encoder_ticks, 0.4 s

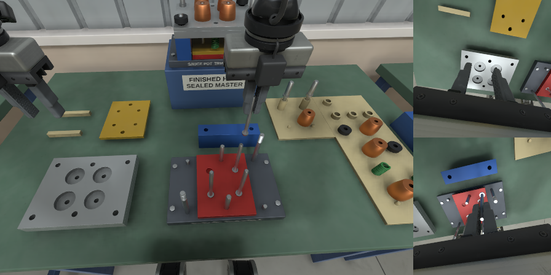R joints 119 30 -108 111 -67 80 72, 377 -83 177, 0 -1 -100, 5 -100 1, 7. L joints 124 69 -114 117 -76 92 46, 370 300 173, 0 0 -100, 0 -100 0, 39. Torso joints 379. Base. Head 0 52. Camera 115 0 417, 62 0 -79, 0 -100 0
3406,2384,823,3312,1283,2953,2873,7,3462,2835,749,3383,1186,3094,2571,39,379,0,0,2048,2049,2639

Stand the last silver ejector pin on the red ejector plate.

3384,2230,830,3345,1267,2869,3044,0,3460,2834,748,3383,1185,3092,2571,39,380,0,0,2048,2048,2639
